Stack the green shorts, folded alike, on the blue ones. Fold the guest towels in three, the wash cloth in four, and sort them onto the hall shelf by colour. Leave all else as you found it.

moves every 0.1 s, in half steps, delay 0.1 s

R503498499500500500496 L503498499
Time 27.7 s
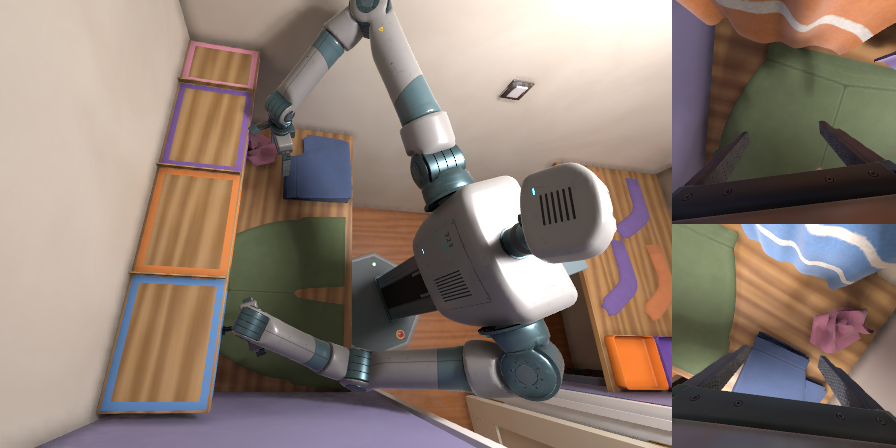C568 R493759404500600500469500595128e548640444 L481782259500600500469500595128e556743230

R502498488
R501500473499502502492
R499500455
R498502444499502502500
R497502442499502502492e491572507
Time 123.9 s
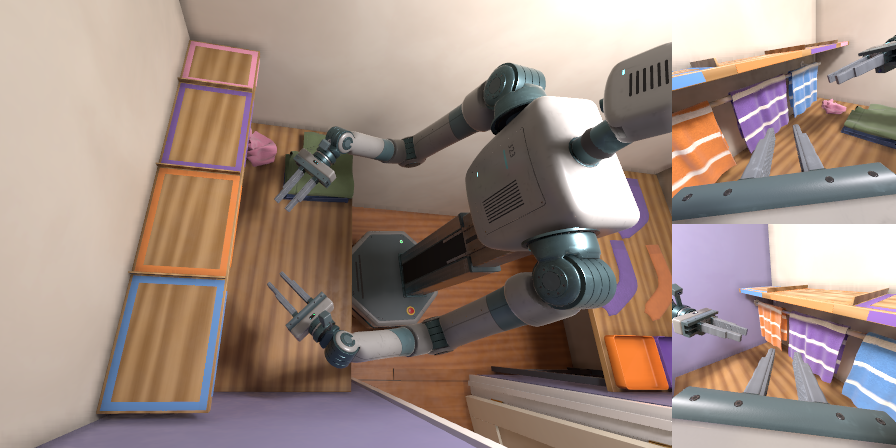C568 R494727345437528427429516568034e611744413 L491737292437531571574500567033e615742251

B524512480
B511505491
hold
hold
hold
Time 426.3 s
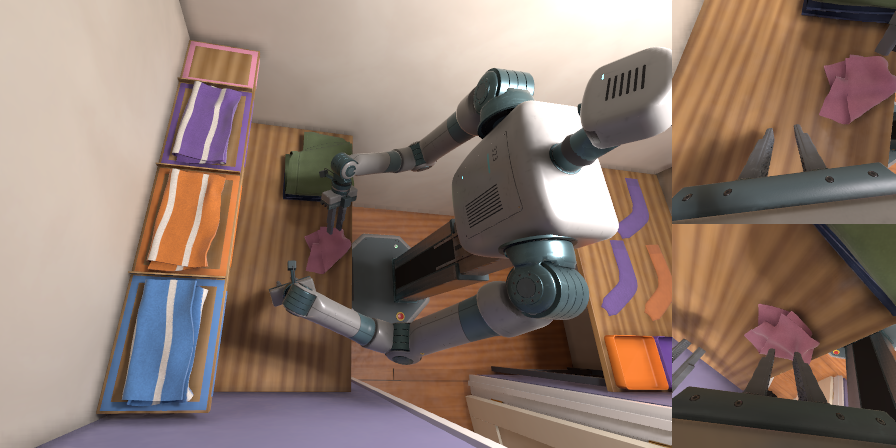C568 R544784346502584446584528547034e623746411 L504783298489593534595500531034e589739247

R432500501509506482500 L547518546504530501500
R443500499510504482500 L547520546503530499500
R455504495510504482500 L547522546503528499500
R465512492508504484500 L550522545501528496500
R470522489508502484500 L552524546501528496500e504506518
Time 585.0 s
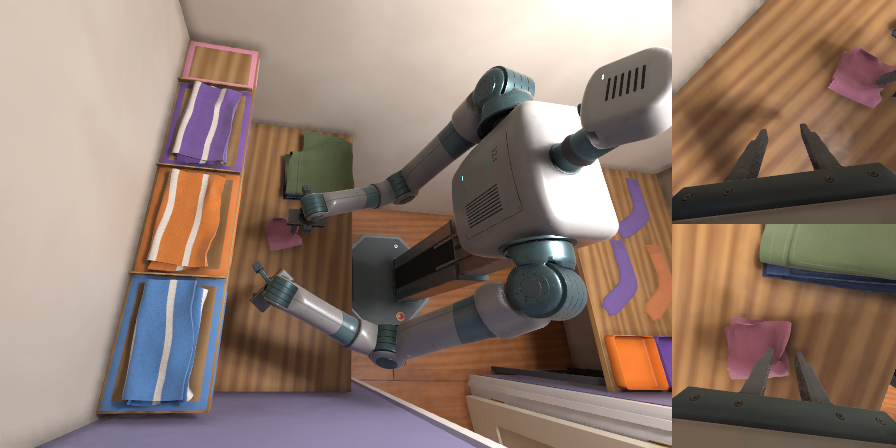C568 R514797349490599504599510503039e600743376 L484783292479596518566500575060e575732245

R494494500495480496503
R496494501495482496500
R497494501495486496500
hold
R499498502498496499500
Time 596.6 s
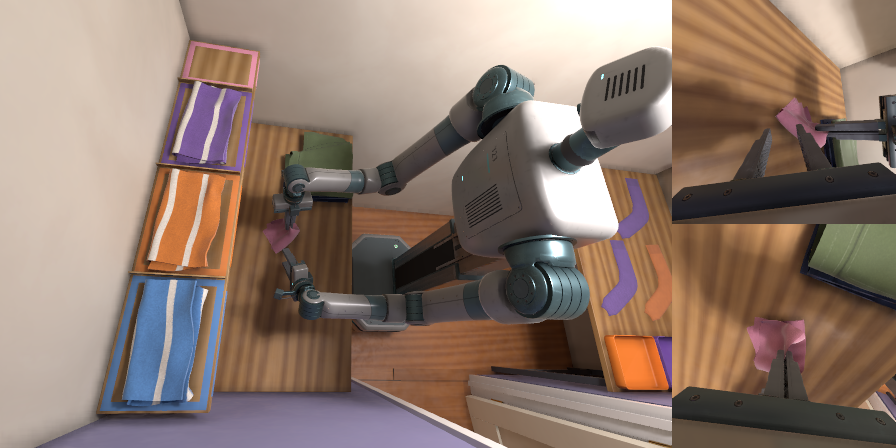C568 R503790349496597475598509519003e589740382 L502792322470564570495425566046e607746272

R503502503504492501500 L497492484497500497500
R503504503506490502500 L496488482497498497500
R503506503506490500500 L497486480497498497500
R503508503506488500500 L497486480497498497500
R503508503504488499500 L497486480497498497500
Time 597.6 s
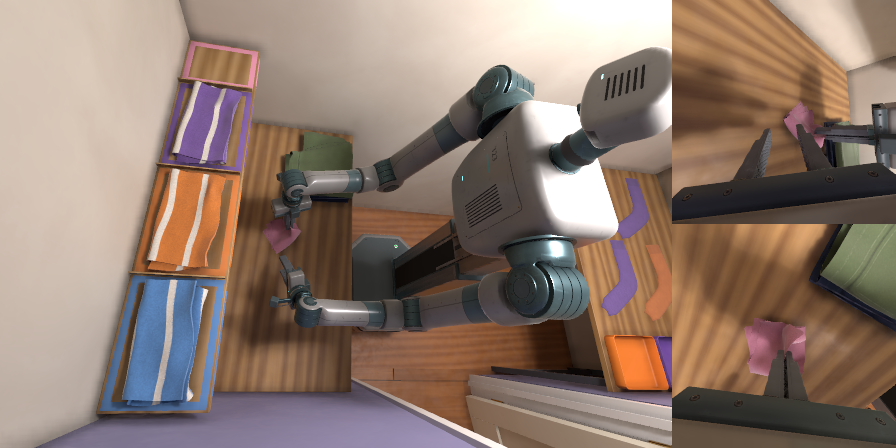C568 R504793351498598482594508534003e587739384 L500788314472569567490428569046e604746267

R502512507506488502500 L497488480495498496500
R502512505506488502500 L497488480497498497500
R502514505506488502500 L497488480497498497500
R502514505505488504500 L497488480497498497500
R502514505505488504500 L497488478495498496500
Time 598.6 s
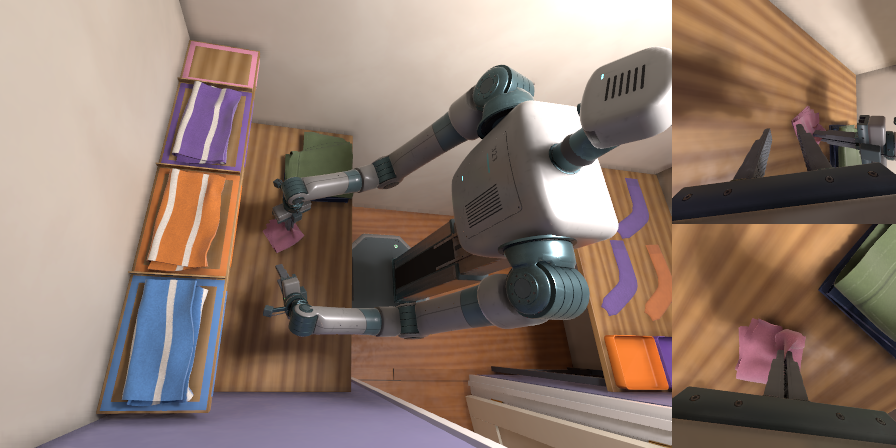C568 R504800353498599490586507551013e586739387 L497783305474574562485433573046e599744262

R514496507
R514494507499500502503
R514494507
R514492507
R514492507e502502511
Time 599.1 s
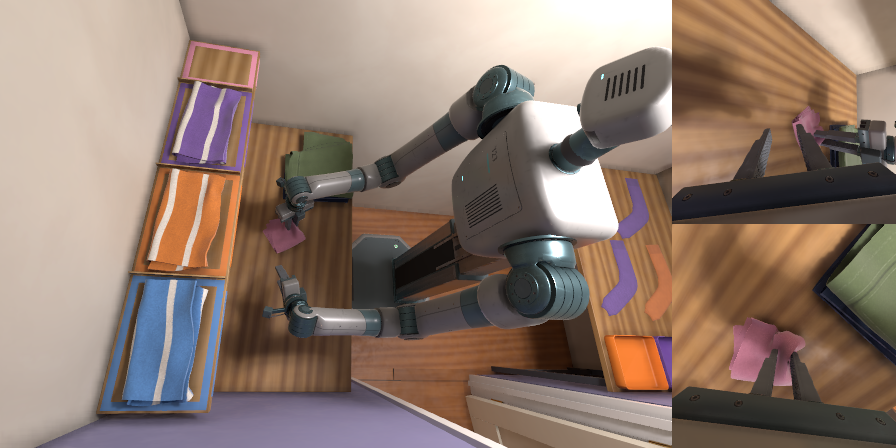C568 R507800355497599490585508551024e589741389 L497783304474574562485433573046e599744262

R514492507
R514490509
R512490508501500498506
R509492505
R504494501500500500496
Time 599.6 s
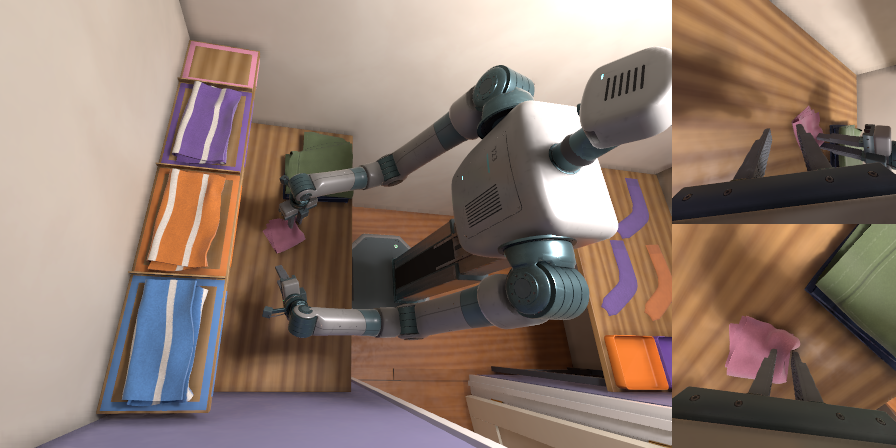C568 R510798356497599490585507551030e591742391 L497783304474574562485433573046e599744262

R502496501
hold
hold
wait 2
R501494503500492500504
R499488504498484499503
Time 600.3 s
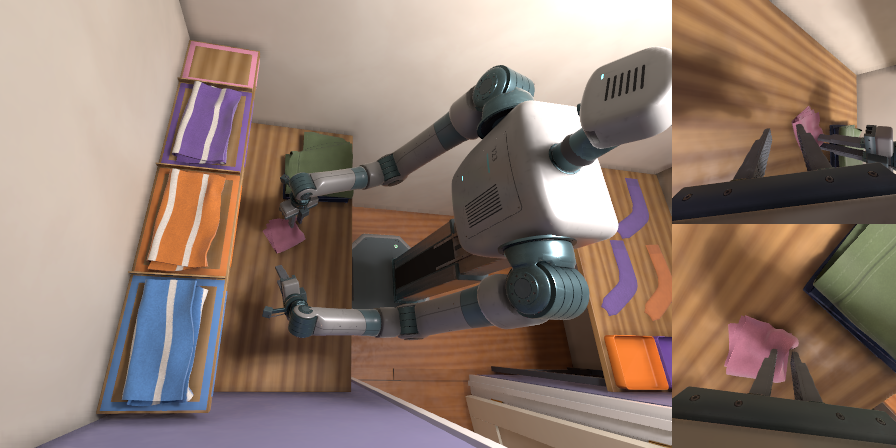C568 R510797356497599490585507551026e591742391 L497783304474574562485433573046e599744262

R495480507497474501500
R494474506496468501500
R493470508496462501500
R490470509496460501503
R490472509496460501500
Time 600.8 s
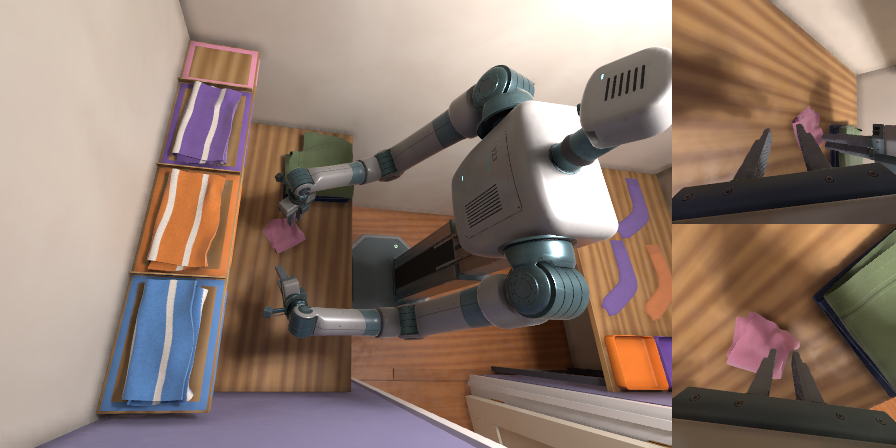C568 R509793357499599488573509567029e588740396 L497783304474574562485433573046e599744262

R490474509496460501500
R491478507494460500500
R491484507496460501500
R490488509496460501500
R491490507495460502503
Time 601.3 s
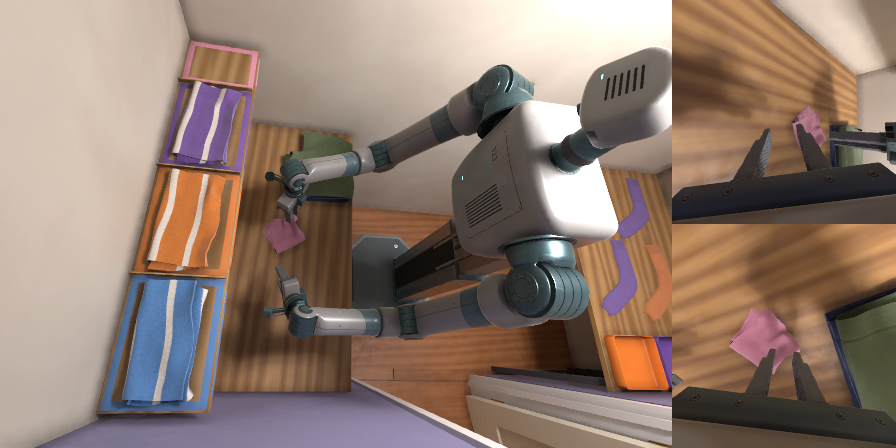C568 R506788359503599485549512587032e581737402 L497783304474574562485433573046e599744262

R488494509498462506500
R489496507501462509500
R487498506504462512500
R487498508504462512500
R485500507504462512500
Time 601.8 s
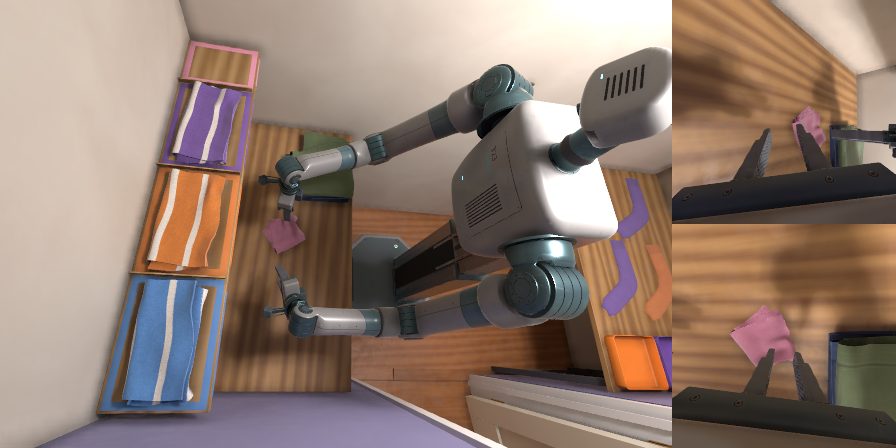C568 R504787361504599485522514597035e577734407 L497783304474574562485433573046e599744262

R483500507504462512503
R483500507504464514500
R483498507504464514500
R485500505504462514500
R483500507504462512500
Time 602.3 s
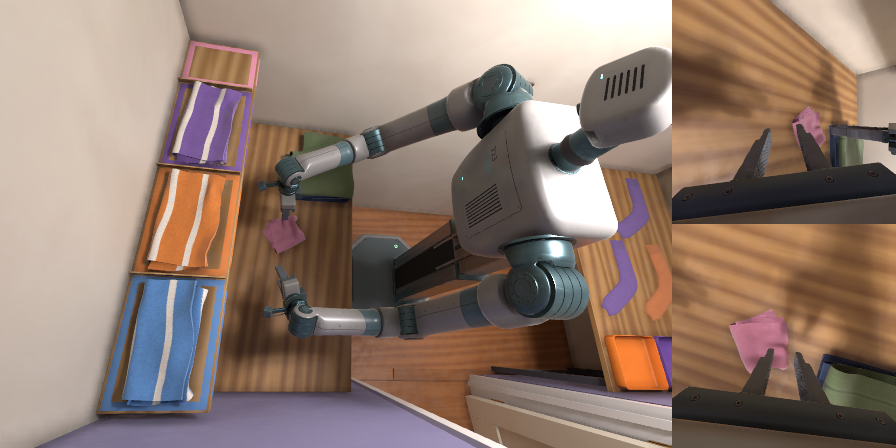C568 R499788363497599489489511599038e575731412 L497783304474574562485433573046e599744262

R483502507504462512500
R482502504504462514505
R483502505504462514500
R484502503504464512497
R486502504502470511500
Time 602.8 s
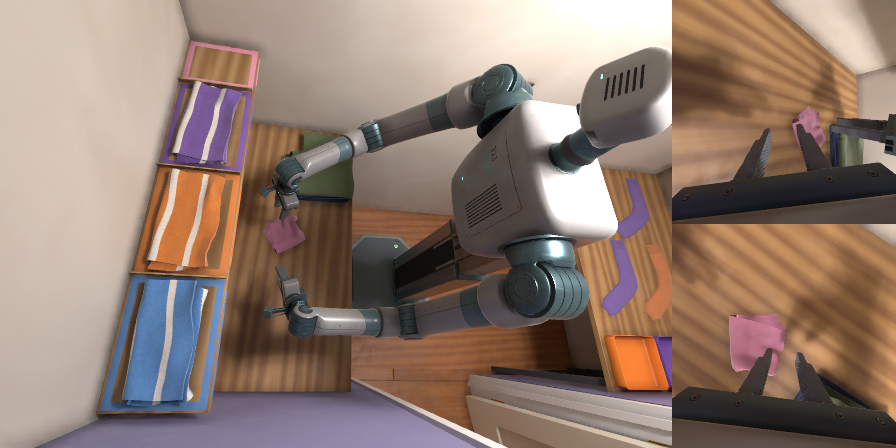C568 R495789364490599490458505591043e573729417 L497783304474574562485433573046e599744262

R489504502503478510500
R493502502502486505500
R498498499501494503500
hold
hold
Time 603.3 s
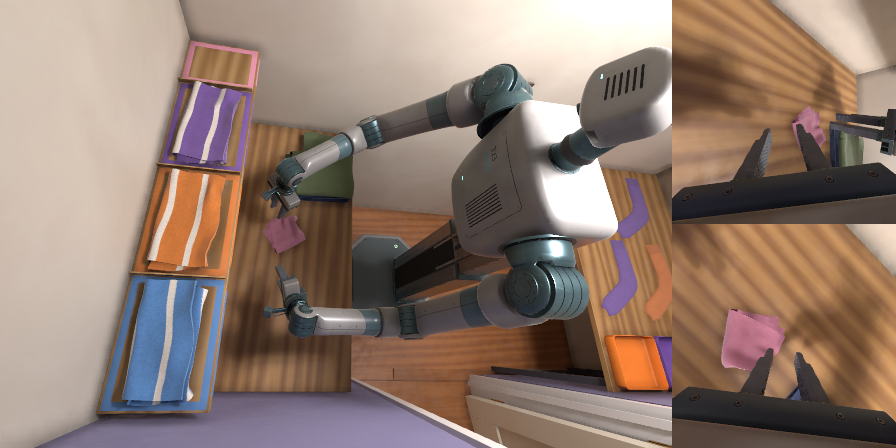C568 R492790364486599491444500583040e572728419 L497783304474574562485433573046e599744262

hold
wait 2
R506500496499504497504
R512502491499510497500
R520506486498520495500
R524510481498526493500
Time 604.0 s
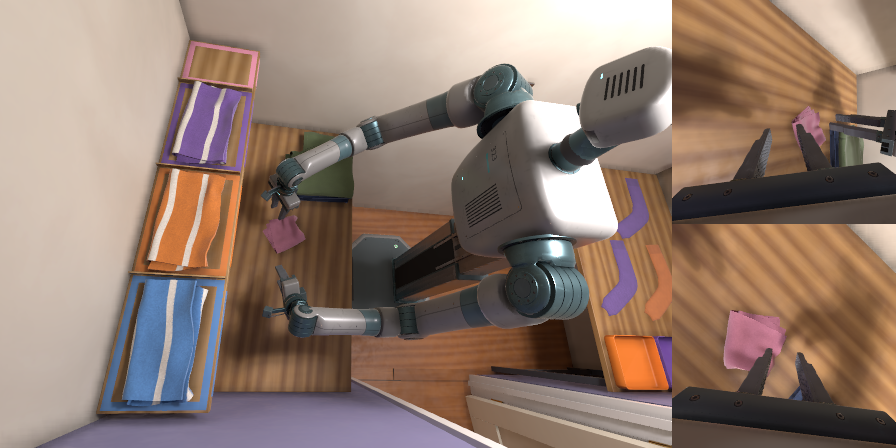C568 R493790364487599490446501584044e572728418 L497783304474574562485433573046e599744262

R526516481497528490500
R523518483497528490500
R519518488496528492500
R513520492498526493503
R508522494499518496500
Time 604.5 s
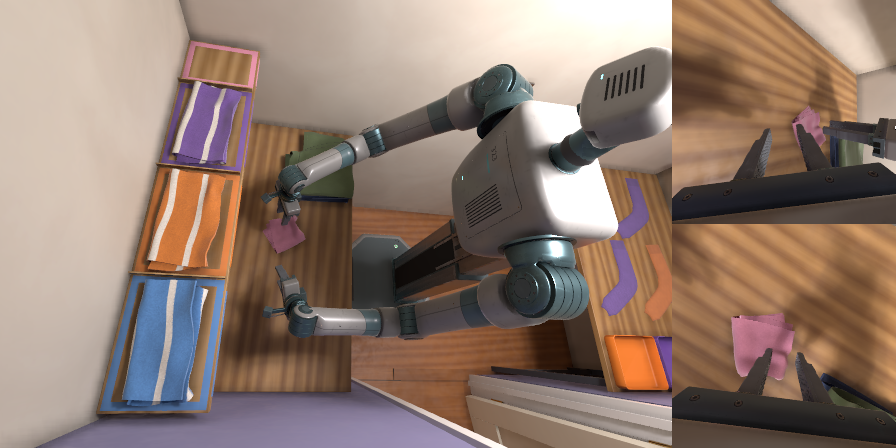C568 R498794360491599490467506594044e575731413 L497783304474574562485433573046e599744262

R503522499
R502526501500502500495
R502528501
R502524501
R502518501
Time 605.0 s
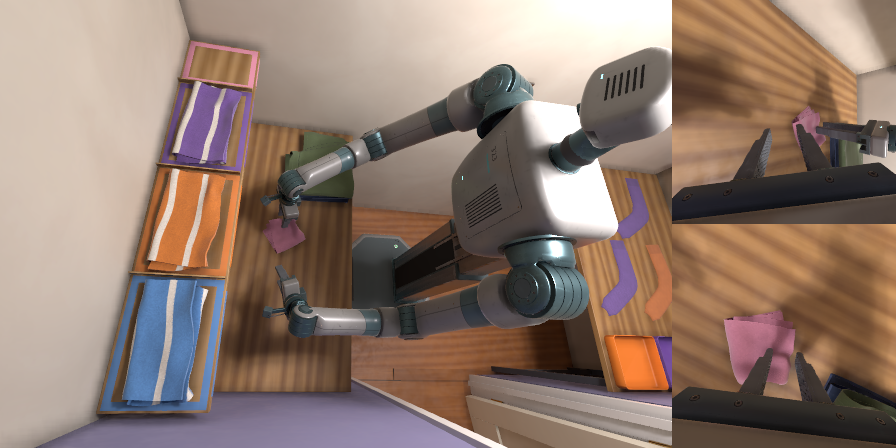C568 R498800359492599491473507596042e576733410 L497783304474574562485433573046e599744262

hold
R502504501
hold
hold
hold
hold
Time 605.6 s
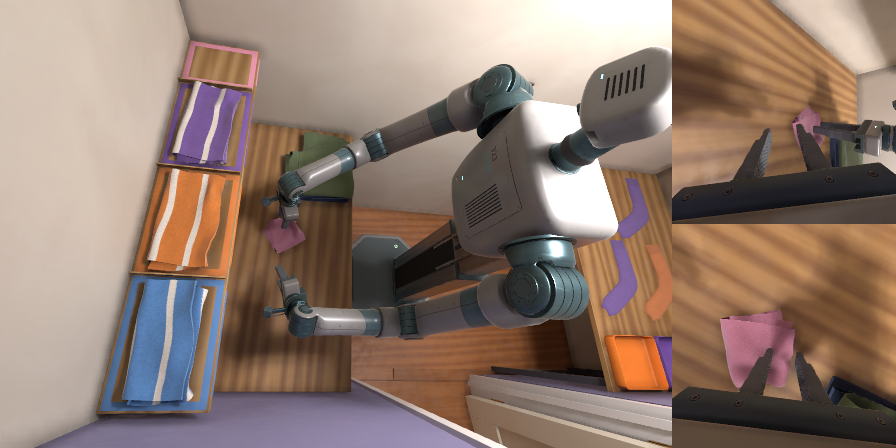C568 R498802359492599491473507596042e577733410 L497783304474574562485433573046e599744262

hold
R502500501
R502504501
R502506501
R503506499
R503506499
R502506501
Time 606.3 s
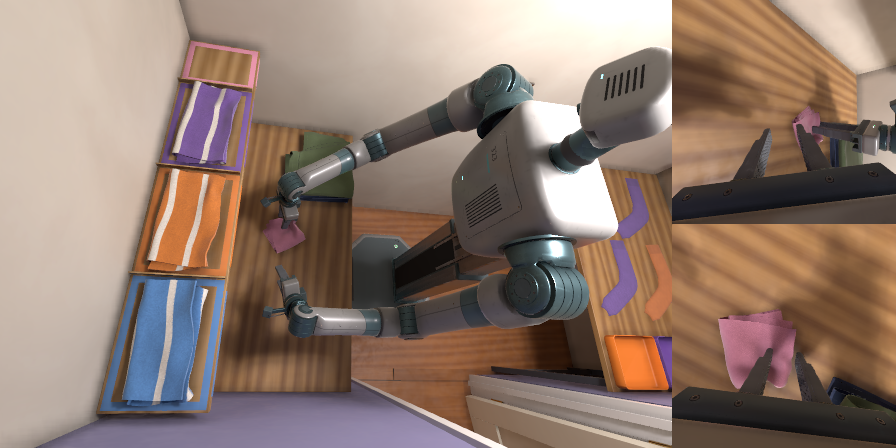C568 R498803359492599491473507596041e577733410 L497783304474574562485433573046e599744262

R502506501
R503504499500500500497
R503504497 L500498500
R504504495500500500494
R504504495
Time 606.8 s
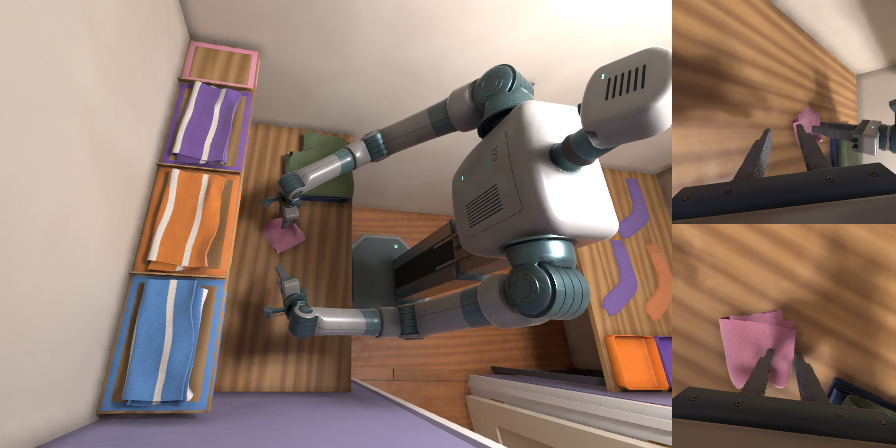C568 R498803359492599490473507596034e577733409 L497783304474574562485433573046e599744262

R504504495500500500494
R504504495
R503504497502500501497
R504504495
R504504495502500501494
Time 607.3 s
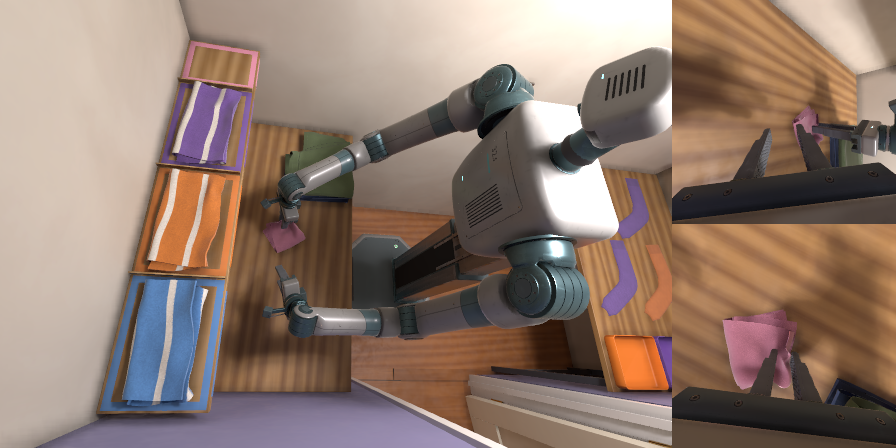C568 R499803358492599490472507596025e577733409 L497783304474574562485433573046e599744262

R504504495
R504504495500500500494
R504504495
R506504496500500500494
R506504496
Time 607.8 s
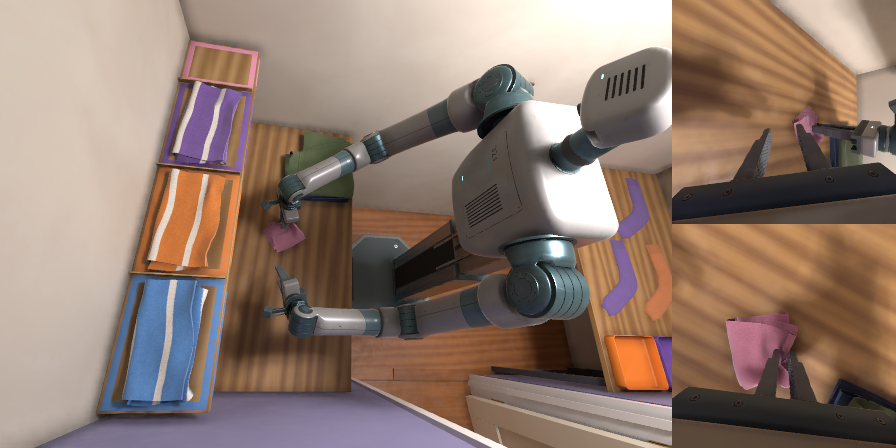C568 R499803357492599490472507596014e576733408 L497783304474574562485433573046e599744262

R506504496500500500495
R506504494
R506506494
R506504494
R506504496500500500495
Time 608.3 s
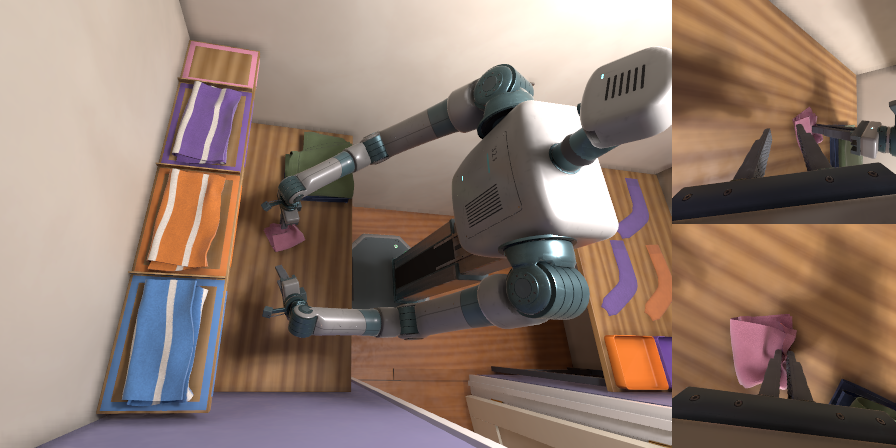C568 R499803356492599490472507596010e576733407 L497783304474574562485433573046e599744262

R506504496
hold
R505506498
hold
hold
R504504499
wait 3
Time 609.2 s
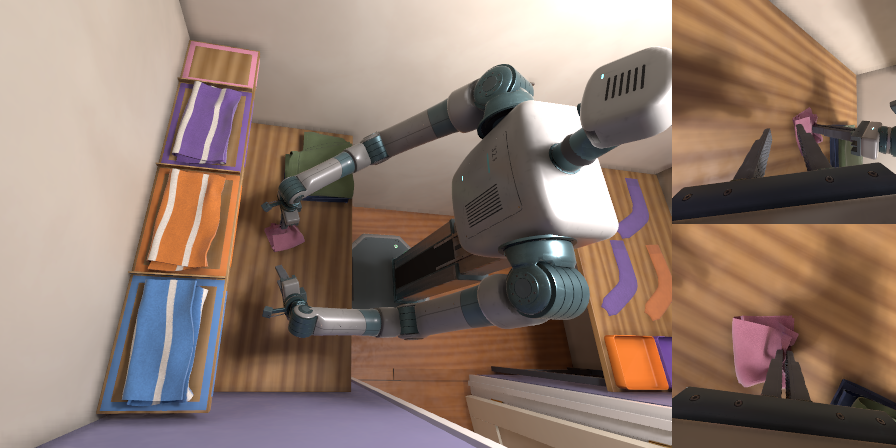C568 R499803355492599490472507596006e576733407 L497783304474574562485433573046e599744262

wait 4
R504500499
R505496498
R505494498500500500490
R505492498
R506490500
R504488499
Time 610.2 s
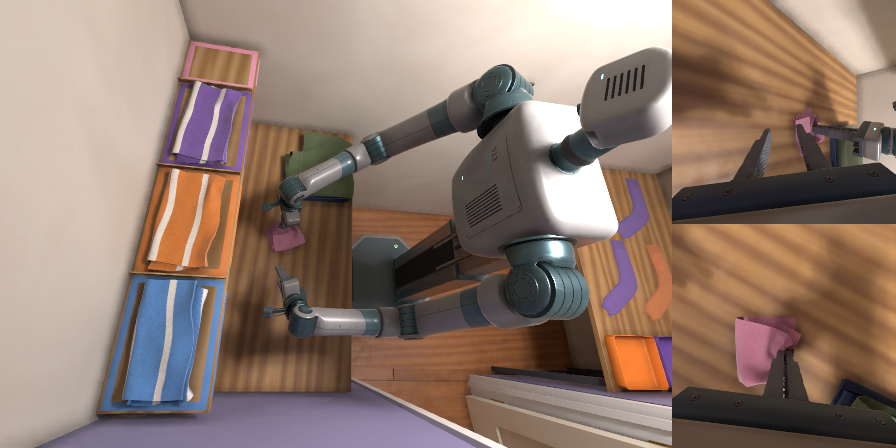C568 R499801354492599490472508596003e577733407 L497783304474574562485433573046e599744262

R503488499
R501486498
R501486496
R503486497
R503486497
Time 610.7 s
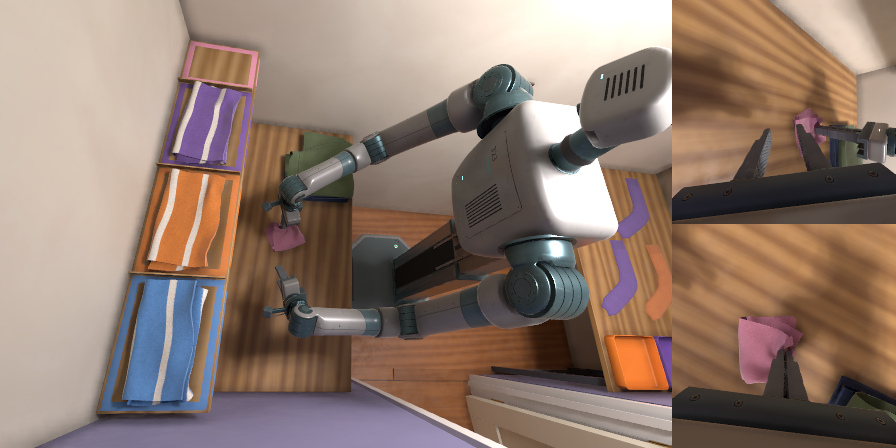C568 R500799354492599490472507596003e576733407 L497783304474574562485433573046e599744262

R503484497
R503484499
R503486499
R503486499
R503486499
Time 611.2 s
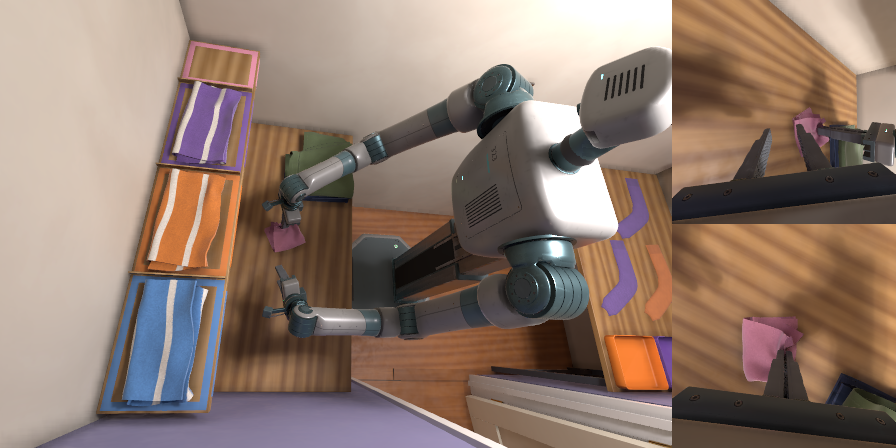C568 R500796353492599490472507596003e576733407 L497783304474574562485433573046e599744262

R503486497
R503488497
R503488497
R503488497
hold
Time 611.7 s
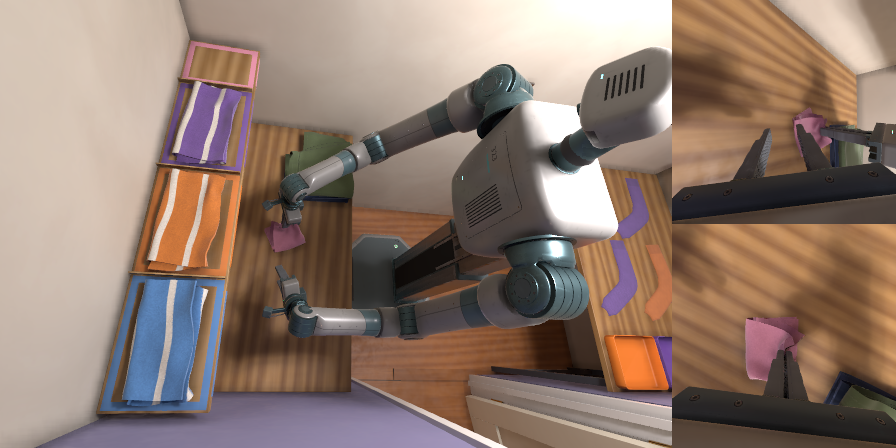C568 R500793353492599490472507596003e576733407 L497783304474574562485433573046e599744262

hold
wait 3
R503496499
R501492496
R503488492501500503500
R504484489 L502498501
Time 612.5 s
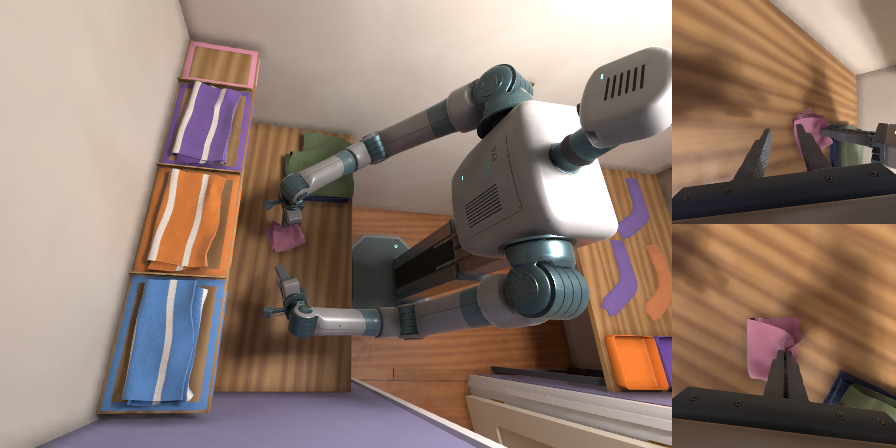C568 R501792352492599490473507596003e576733407 L497783304474574562485433573046e599744262

R505482487501500504500
R504482489
R504482489499500504500
R504482489
R506484489499500502500
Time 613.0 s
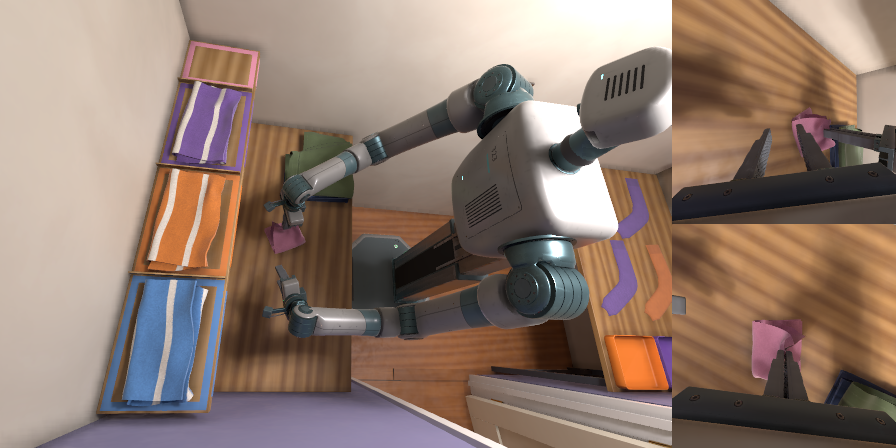C568 R501789350490599491472506596003e576733406 L497783304474574562485433573046e599744262

R506484489501500503500
R506482489501500504500
R506482489
R506482489
R506482489499500502500
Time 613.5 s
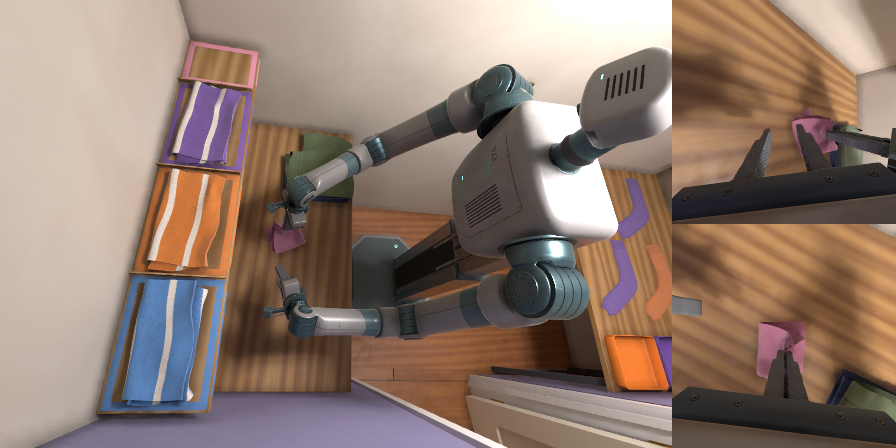C568 R502785347487599491472506596003e576733405 L497783304474574562485433573046e599744262

R506482489501500504500
R506482489
R506482489
R505484491499500502500
R505486491
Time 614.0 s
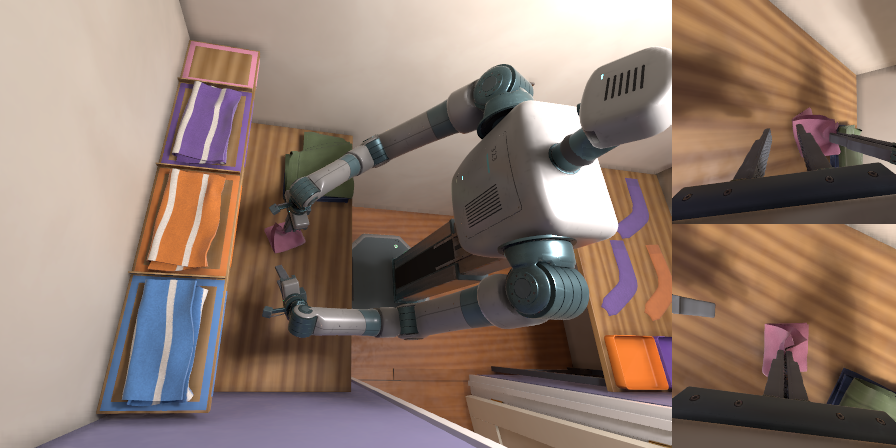C568 R503781344485598491472505596003e576734404 L497783304474574562485433573046e599744262

R505488493499500502500
hold
R503496499499500502500
hold
hold
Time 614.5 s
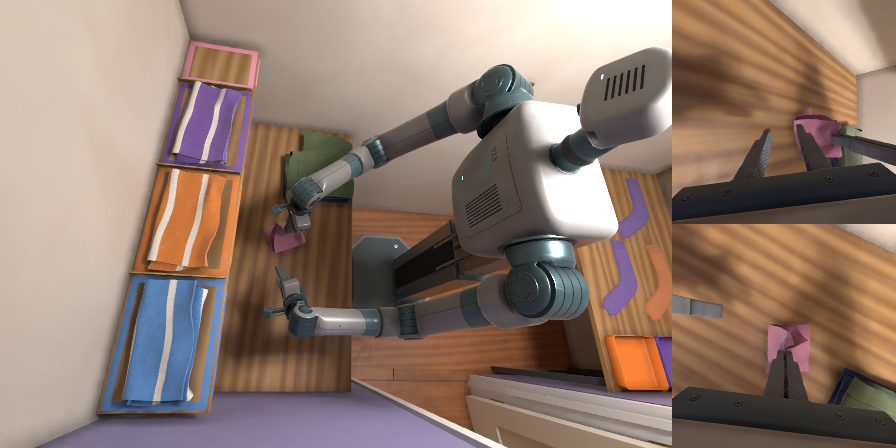C568 R503779343484598490472505596003e576734404 L497783304474574562485433573046e599744262

hold
hold
R503498497502500501500 L500496494498498499500
R505498493 L496492486496498499500
R505498485504500501500 L492490476496498499500e484496497
R507500479 L489488471497496497500
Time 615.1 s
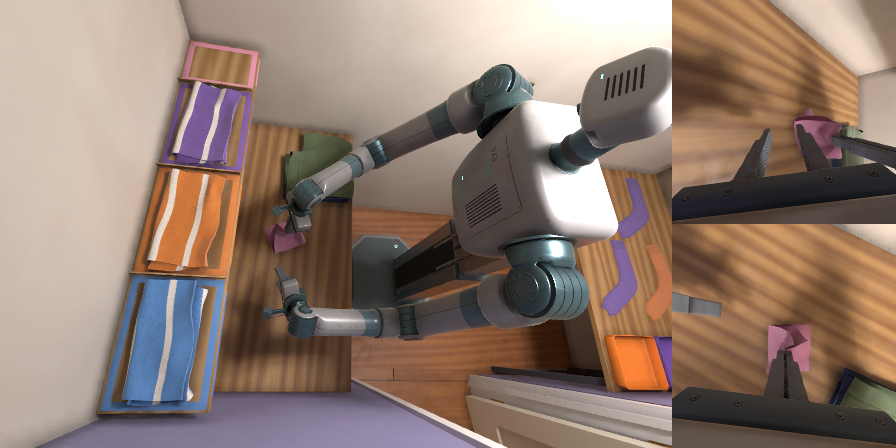C568 R503779342484598491472504596003e576734403 L497783303474575561484434574046e599744262

R509500475504500501500 L488488468495496496500
R509500475504500501500 L489486466495496496500
R509500475504500499500 L491488465495496496500
R509500475504498499500 L490488467494496498500
R509500475 L490488467494496498500
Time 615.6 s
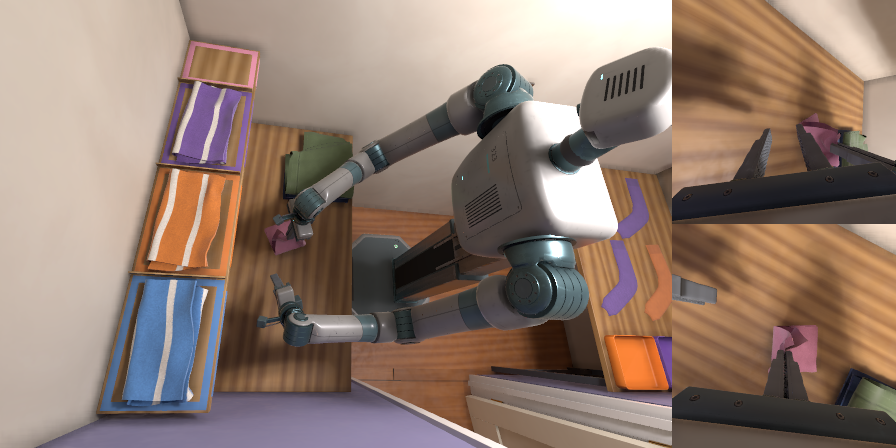C568 R505780337483598494472501596003e576734399 L494780295474578558480437575046e595743259

R511502476504498501500 L490486469495496496500
R511502474504500501500 L489488471495496496500
R511504474504500501500 L490488473495498496500
R509504475504500499500 L491488471494498498500
R509506475504500499500 L491488471494496498500
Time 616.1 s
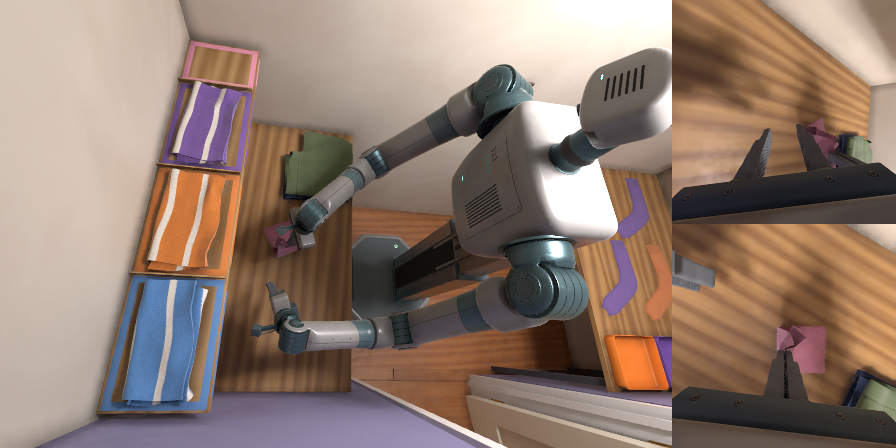C568 R507781331483598497471498596003e575734393 L491778288475580554476441577046e592741256

R509508474504498499500 L489490471495496496500
R509512474504498499500 L488492473497496497500
R510514472505498498500 L488492473496498499500
R510516472505500498500 L490490473496498499500
R512520472505500498500 L492490474494496498500
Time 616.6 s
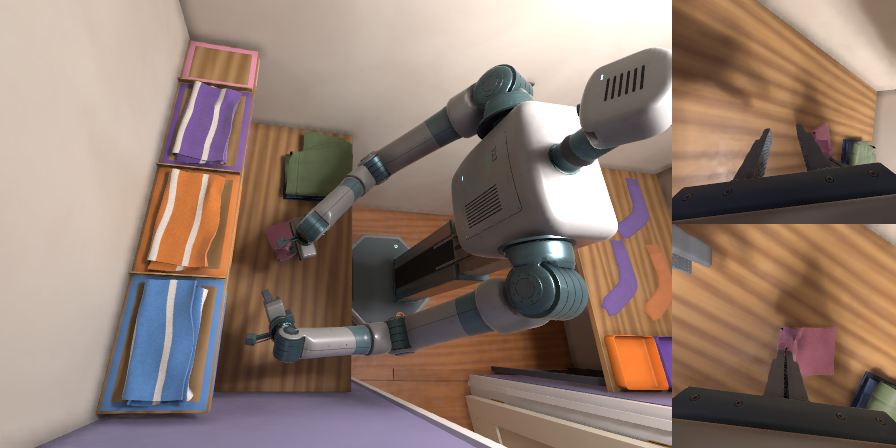C568 R508783325484599500470495595003e574734387 L488776282475582551473444578046e588739252

R512522472504500499500 L493492478495496496500
R512520472504498499500 L496494486
R509518474506498500500 L497494490496498499500
R509516474 L499496496496498499500
R509516474504498499500 L500496500498498499500
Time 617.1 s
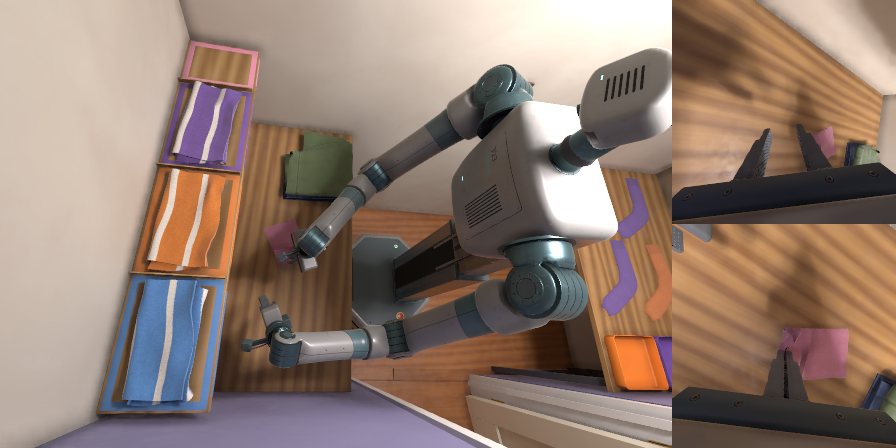C568 R510788318485599505470491595003e574733380 L487775277476584548470447579046e586738250

R509518475504498499500
R509520475
R510522478504498501500
R512522479504498501500
R510518484 L504498501
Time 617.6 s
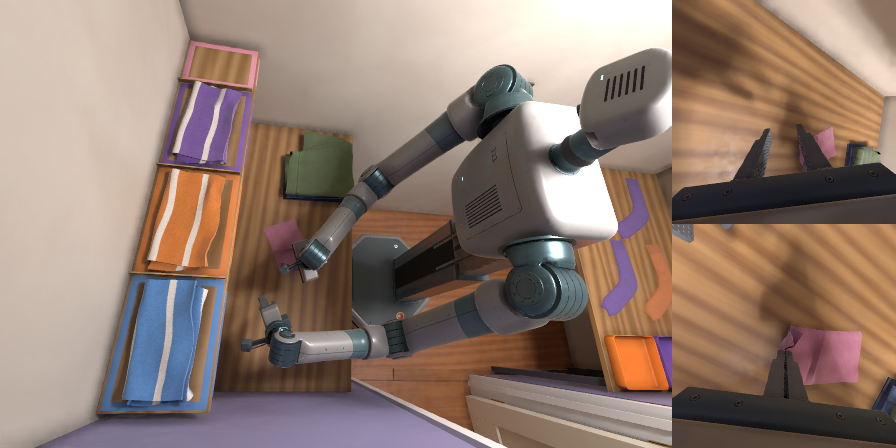C568 R512794312485599509468487594003e574732374 L486775277476585547469447579046e585738250

R507512487502500501500
R505506493
hold
hold
hold
R505504498
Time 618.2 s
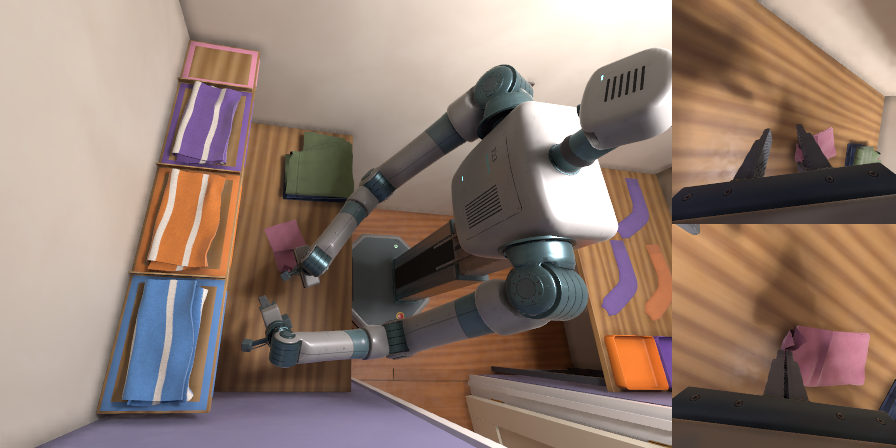C568 R513796309485598510468486594003e575732370 L487775277476585547469447579046e586738250

R508508490500498500500
R509510486
R510510484500498500500
R510510484
R510512484
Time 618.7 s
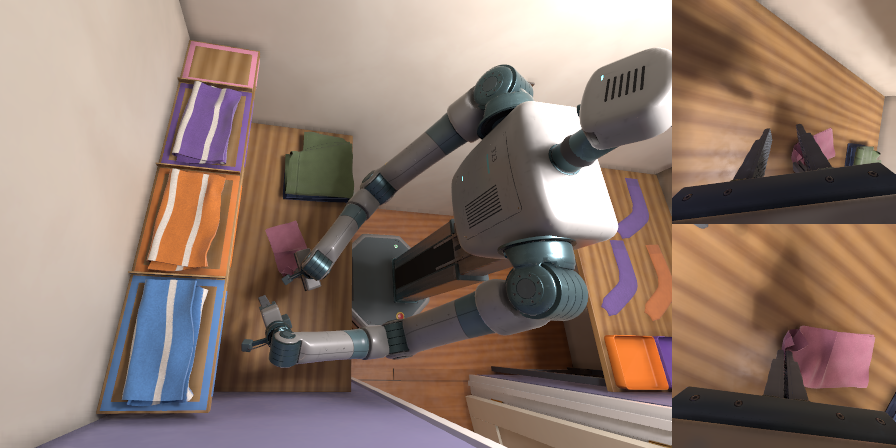C568 R514798307485598510467486593003e576732369 L487775276476585547469447579046e586738250

R510512484500498500500e491492490
R510512484499498497514e487490493
R509508486497498497511e489492496 L501498503
R507500486494500498521e494494494
R508498484494500498500e492494497
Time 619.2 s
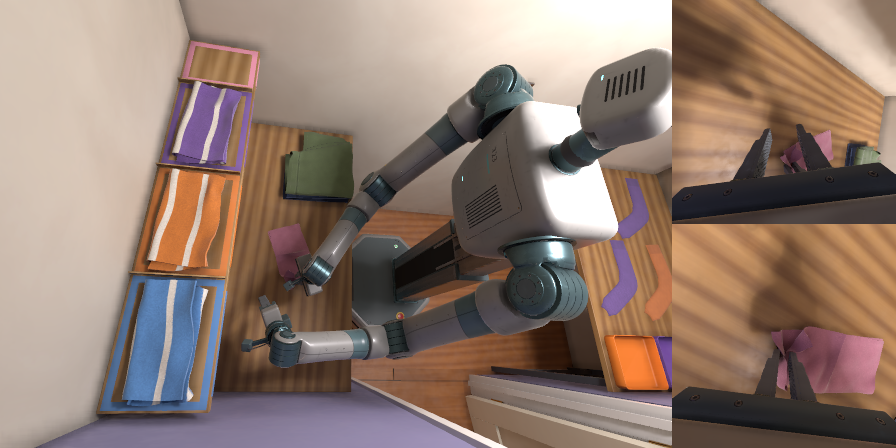C568 R516801303487599509466487593017e575731366 L487775277476585547469447579046e586738250

R508498484494500498500e490494499
R508498484494500498500e487492500
R508496484494500498500e487492500
R507496486494500498500e490494499
R507496486494500498500
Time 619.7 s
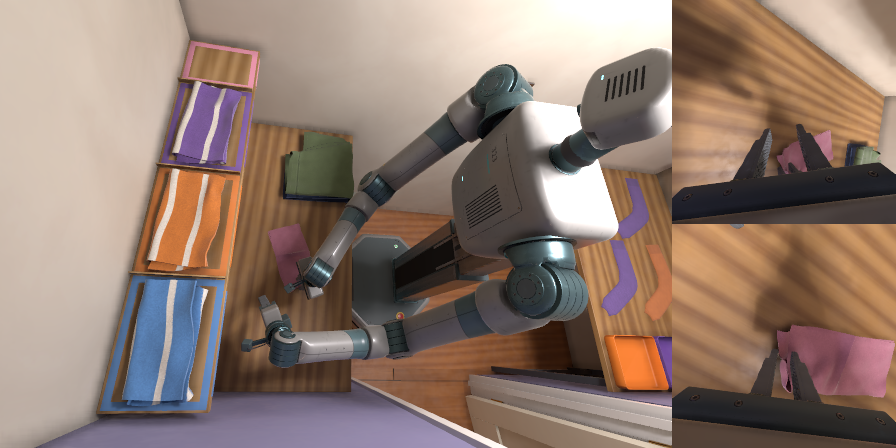C568 R517801299488599505466491594024e573730366 L487775277476585547469447579046e586738250

R507494486
R508490484494500500500
R506484489
R503474497496500501500
R499462502496500501500
